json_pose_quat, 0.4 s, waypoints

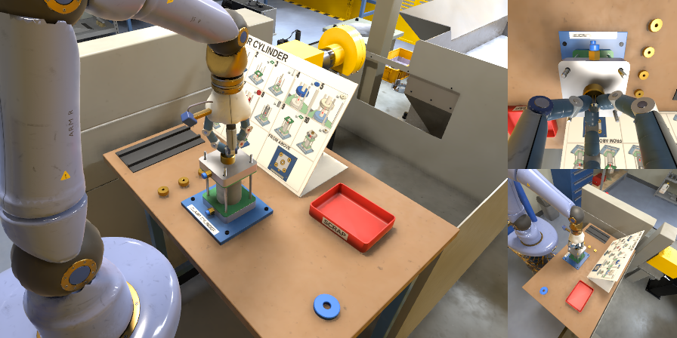R 434 59 171, 1 0 -100, 58 81 1, 2, tips 0 -8 139, 9 8 140, -6 3 138. Base. Camera 1 -407 646, 57 52 -64, 69 -72 3
{"arm": {"position": [0.434, 0.059, 0.171], "rotation": [0.003, 0.306, 0.952, 0.002], "gripper": 0.002, "thumb": [0.000, -0.008, 0.139], "index": [0.009, 0.008, 0.140], "middle": [-0.006, 0.003, 0.138]}, "base": [0.000, 0.000, 0.000]}

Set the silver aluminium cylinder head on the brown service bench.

{"arm": {"position": [0.432, 0.060, 0.165], "rotation": [0.000, 0.307, 0.952, 0.000], "gripper": 0.000, "thumb": [0.000, -0.009, 0.142], "index": [0.003, 0.002, 0.139], "middle": [-0.003, 0.002, 0.139]}}
